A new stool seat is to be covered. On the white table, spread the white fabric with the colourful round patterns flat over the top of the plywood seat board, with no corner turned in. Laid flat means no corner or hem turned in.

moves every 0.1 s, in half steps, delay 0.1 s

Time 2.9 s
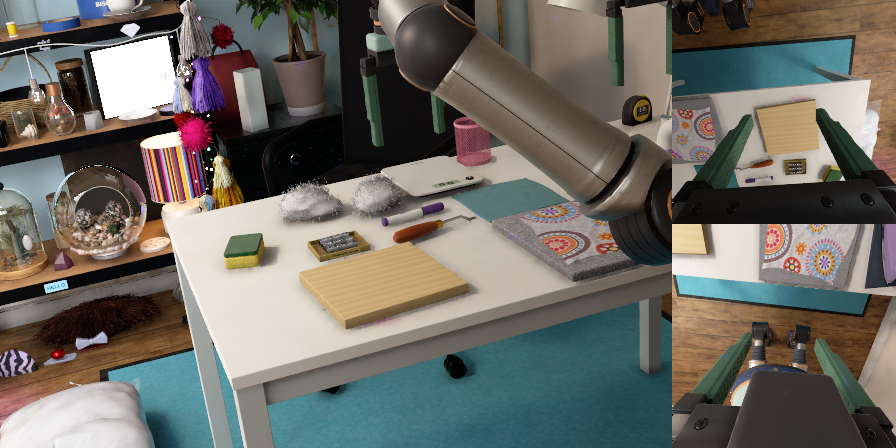C520 R600574576500600501595500531080e664547568 L512581555500600500405500469080e519537486

hold
L499500498
L493498495500498500500
L484496488501496502500
L476496479503492503500
L468496470504488502500
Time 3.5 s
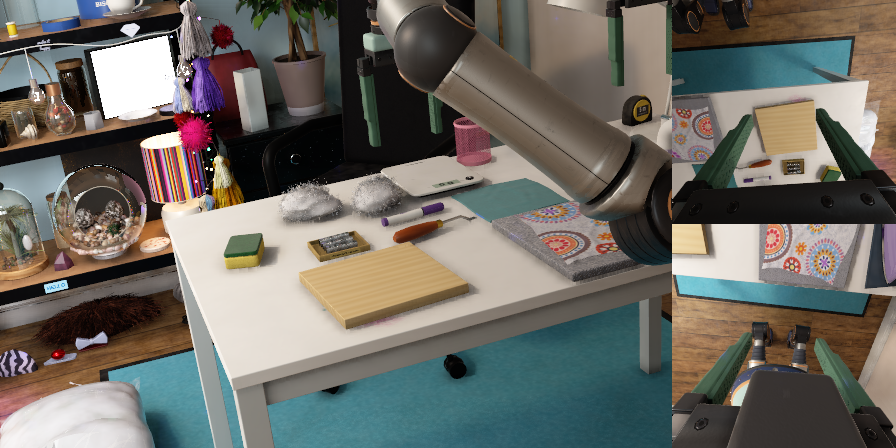C520 R600574576500600501595500531080e664547568 L510580554500600501405500468080e519537485

L460496463505486503500e490506458
L452498454505484503500e490506453
L449500449507482502500e488512447
L447506443507482499500e484522442
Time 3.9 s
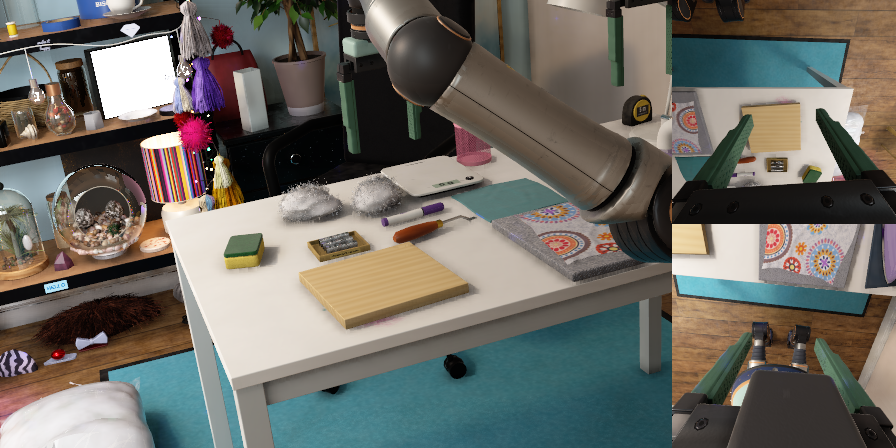C520 R600574576500600501595500531080e664547568 L502580546497600504409499459080e516539476

L447514440507482499500e483530441
L450522440506482498500e481536442
L455530443507482496500e481544442
L461542446506484495500e481552445
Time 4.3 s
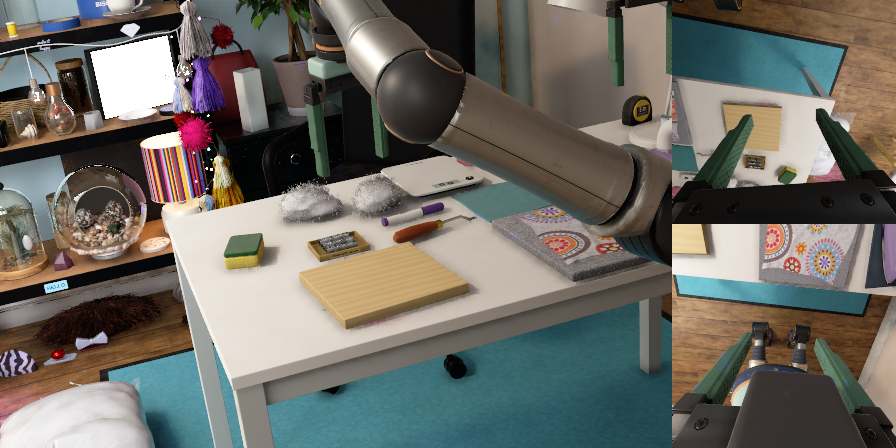C520 R600574576500600501595500531080e664547568 L491582533498600510415503447080e513545463

L472550456508486493500e482560452
L482556468506490492500e481566461
L491560481508494491500e481572472
L500564497508498491500
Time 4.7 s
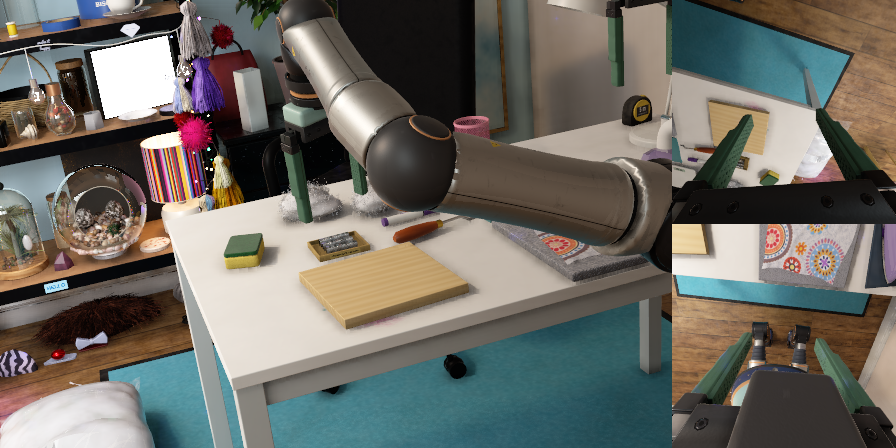C520 R600574576500600501595500531080e664547568 L485593524502599516422511439080e508558452

L512562514506502492500
L524560527508506493500e482572510
L531554539509508495500e480576520
L538546549506512498500e485568534
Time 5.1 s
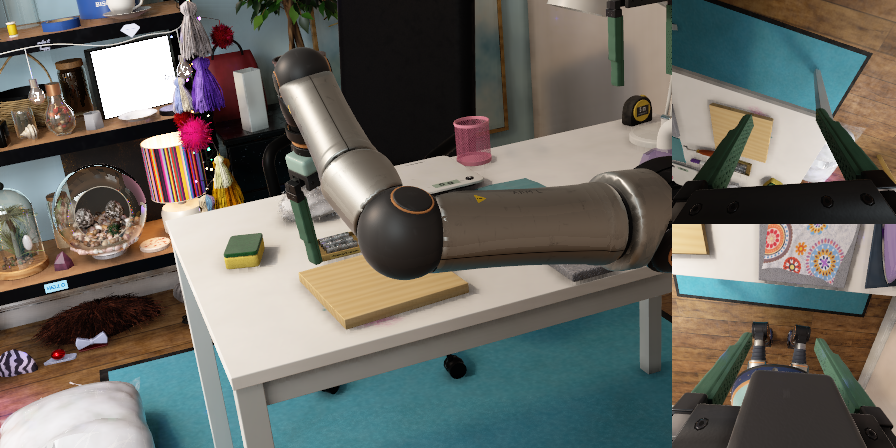C520 R600574576500600501595500531080e664547568 L487606526508597522422520441080e504575451

L545540557504516499500e484560543
L547534560503518503500e488550550
L548526561502518506500e491536553
L550518560501518510500e493528559
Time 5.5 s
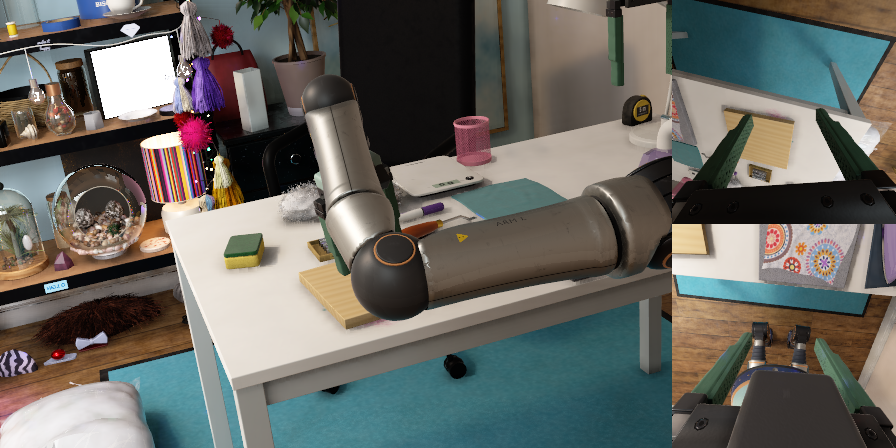C520 R600574576500600501595500531080e664546569 L497615538511596524416522451080e501588460

L549512556501518513500e496522559
L546508553500518516500e499516559
L542504548500518516500e502512557
L537498542500516516500e502502551
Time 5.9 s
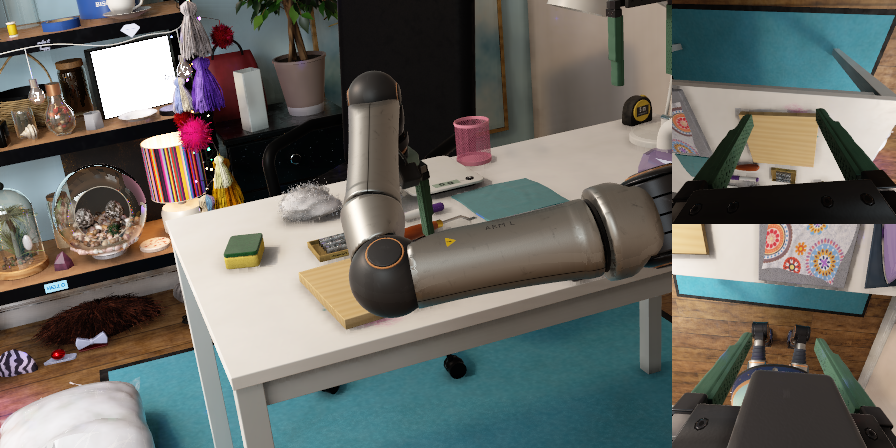C520 R600574576500600501595500531080e663547568 L508618551505597523408514463080e500593473

L533496535500514516500e503496543
L529494530502512514500e505498539
L524494524502508511500e504498529
L517494520501506510500e502492520
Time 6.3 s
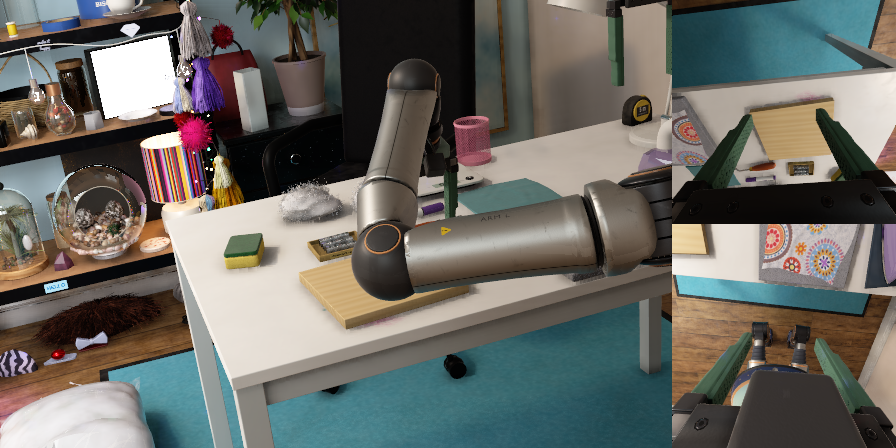C520 R600574576500600501595500531080e664546568 L515617559496597524403503474080e501593483

L511494512501506507500e502494514
L505496506
hold
hold
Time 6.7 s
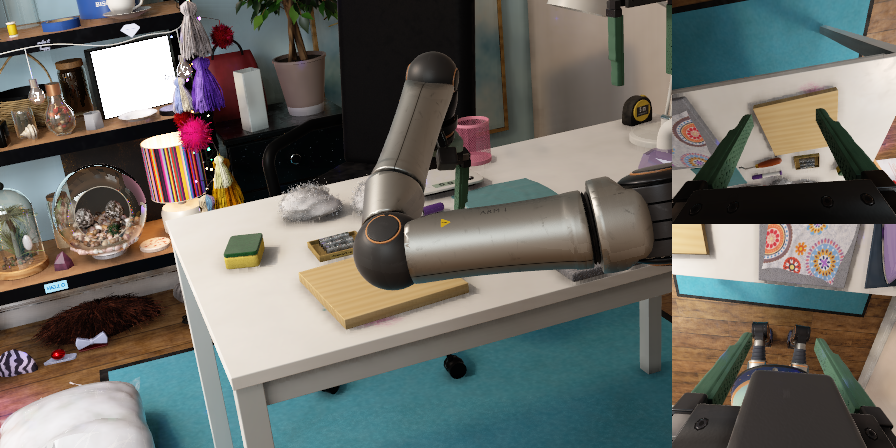C520 R600574576500600501595500531080e664546569 L518616561492597525403498478080e502592487

hold
R511500501 L511504506498504501494e500492506
R524500500e528494502 L524510516497508500488e502490517
R545500500e554482503 L543516531494516500500e509500540
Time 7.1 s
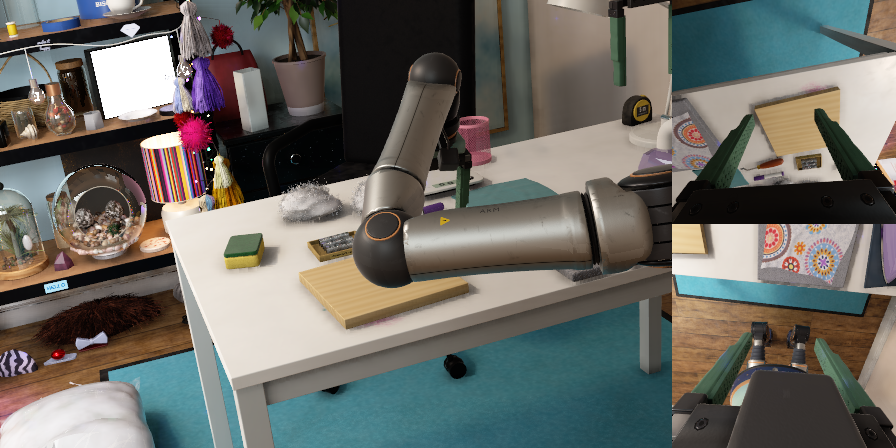C520 R601574576500600501595500531080e665547569 L519617562492597524402497480072e502591487

R562498501e574474502 L561524542493522501494e517502559
R571500502e581474495 L579530553490528501500e525498574
R568500502e576476489 L588534561490532501494e532492581
R551500500e556482488 L589536562489536499500e541498586
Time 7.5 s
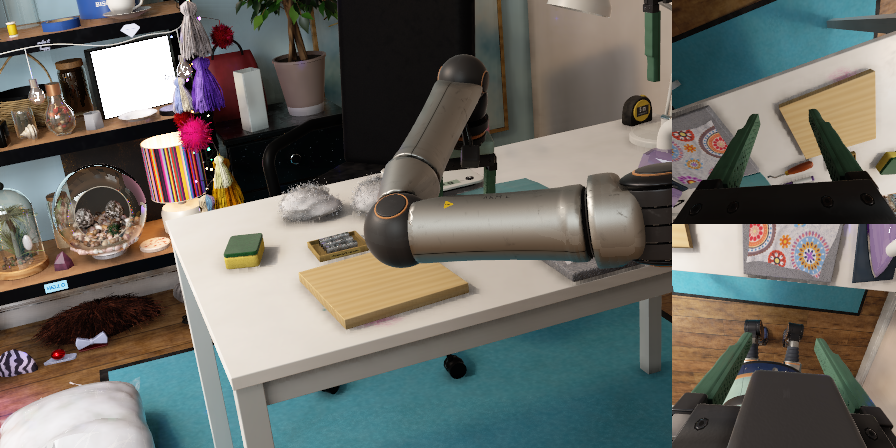C520 R615574576500600501595500531080e679542569 L534623572496598519400496498058e505591499

R533500501e535490491 L589536562489536499494e551504588
R516500500 L592538563487534501500
L592536563489534502495
L591534561490534501500
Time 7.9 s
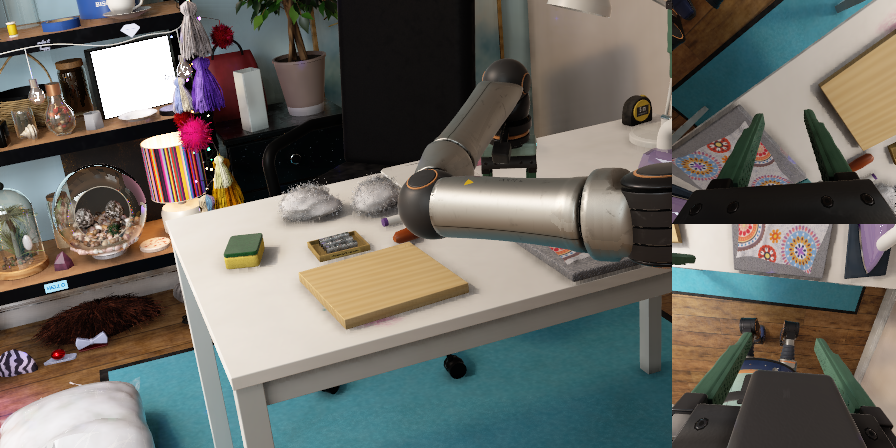C520 R621574576500600501595500531080e687540567 L554631586499600510403497524046e516591519

L588534561492534499500
L580532555492530499500
L571528547493526501500
L549518534496518501500
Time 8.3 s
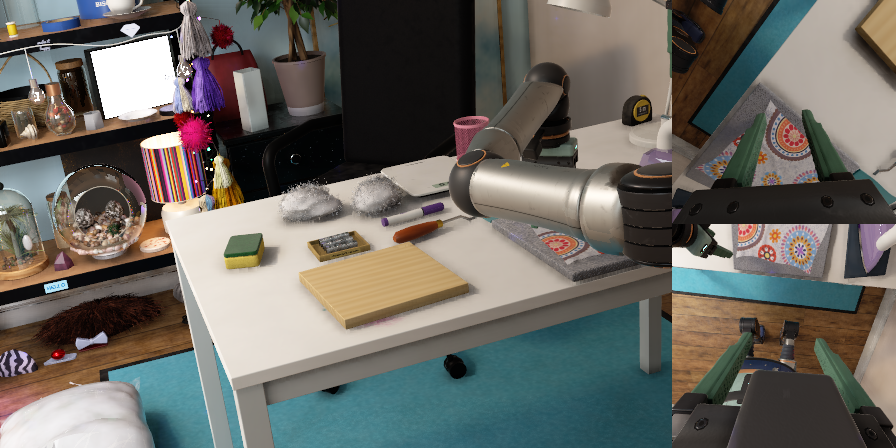C520 R621574576500600501595500531080e687539567 L572638598500600502412499547045e534592535

L528510520497512500500
L514506509
hold
hold
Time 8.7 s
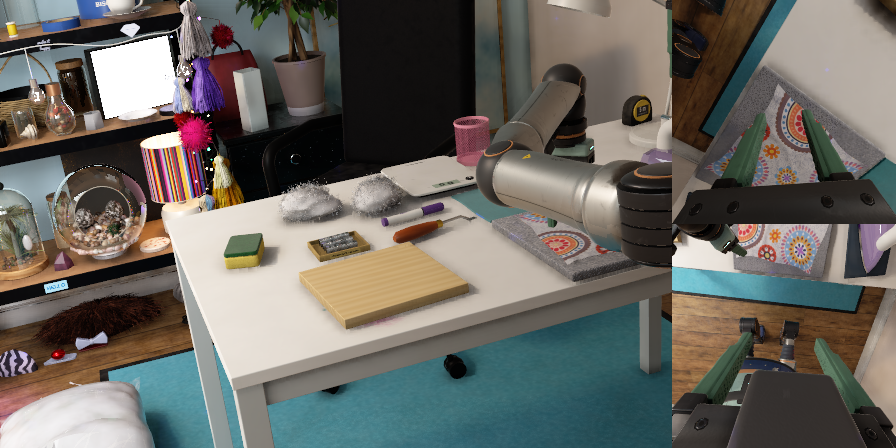C520 R621574576500600501595500531080e687540567 L578640602500600500415500553045e544592540

hold
hold
L500510500500500500484
L500524500500502500478
